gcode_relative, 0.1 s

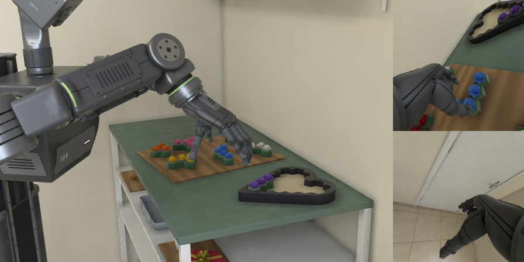R 524 -218 308, 0 0 -100, 100 0 0, 81, tips 13 -10 103, 18 89 104, 3 89 105, -11 90 102, -24 88 86. L 357 582 85, 0 0 -100, -99 -12 0, 33, tips 13 -8 105, 12 -70 105, 5 -37 62, -8 -34 55, -18 -33 50. Base. Camera 699 -1039 603, -24 93 -28, 97 24 -4

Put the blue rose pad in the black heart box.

T2 G91 G1 X-1.8 Y2.7 Z-1.3 A0.0 B0.0 C0.6 S32.7
